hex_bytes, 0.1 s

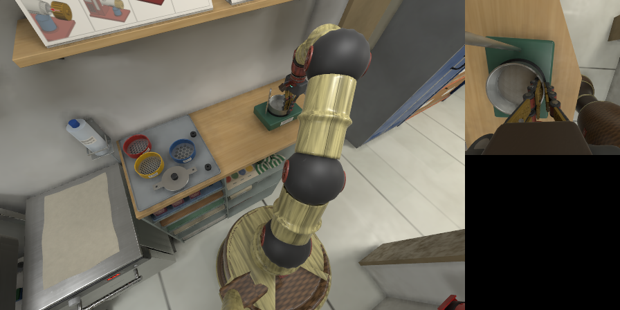R 280 687 697, 2 100 -2, 57 -3 -82, 6. Base. Camera 776, 0 85 53, 100 0 0

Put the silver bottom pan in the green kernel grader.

8088068007FF8027C5FF0800800800
